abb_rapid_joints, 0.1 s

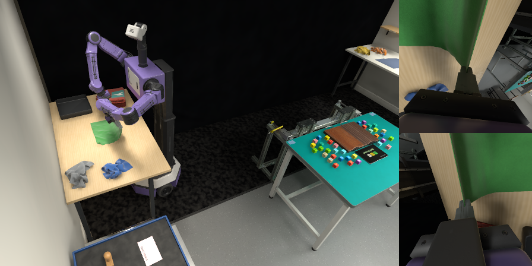R joints 137 21 20 131 -14 -42 -40, 280 -144 937, -39 19 -90, 90 -11 -42, 2. L joints 87 35 74 116 59 119 -59, 315 135 936, -37 31 -88, -90 11 42, 2. Torso joints 810. Base. Camera 761 1651 2219, -47 -60 -65, -83 56 8
T_ROB_R: MoveAbsJ [137.2,20.6,19.7,130.9,-13.7,-42.3,-39.7], vmax, fine, tool0;
T_ROB_R: g_MoveTo 1.9;
T_ROB_L: MoveAbsJ [87.4,34.8,74.0,116.2,59.1,119.1,-59.2], vmax, fine, tool0;
T_ROB_L: g_MoveTo 1.9;
Set_torso [809.7];
Set_base [0.0,0.0,0.0];

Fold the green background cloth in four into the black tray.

T_ROB_R: MoveAbsJ [136.7,20.7,19.7,130.0,-13.3,-43.3,-39.8], vmax, fine, tool0;
T_ROB_R: g_MoveTo 0.0;
T_ROB_L: MoveAbsJ [87.3,34.6,74.0,115.3,59.4,119.2,-59.8], vmax, fine, tool0;
T_ROB_L: g_MoveTo 0.0;
